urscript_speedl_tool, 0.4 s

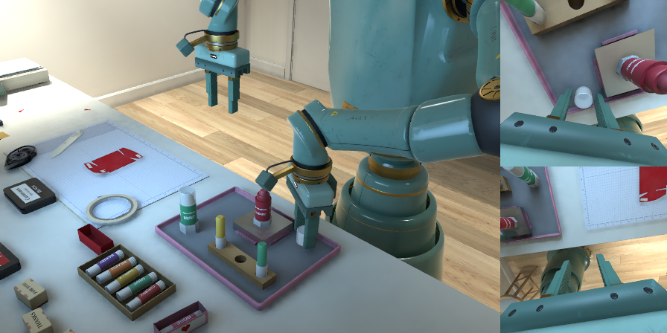R -54 385 944, 0 100 -1, -76 0 65, 48. L 104 532 693, 0 100 0, -22 0 97, 42. Camera 1297, 0 50 87, 100 -1 0

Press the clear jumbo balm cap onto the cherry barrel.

speedl(in_tool([0.000, 0.000, 0.000, 0.00, 0.00, 0.00]), a=5) # right
rq_move(145) # right
speedl(in_tool([-0.001, -0.002, 0.002, 0.00, 0.00, 0.00]), a=5) # left
rq_move(251) # left
